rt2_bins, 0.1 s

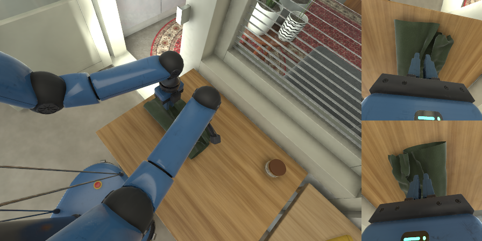R 544 -71 51, 0 0 -100, -100 0 0, 12. L 543 77 51, 0 0 -100, 100 0 0, 14. Base. Camera 293 -200 679, 35 27 -90, 76 -65 9

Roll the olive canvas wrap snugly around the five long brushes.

0 128 128 129 128 128 128 210 128 128 128 128 128 128 216 128 128 128
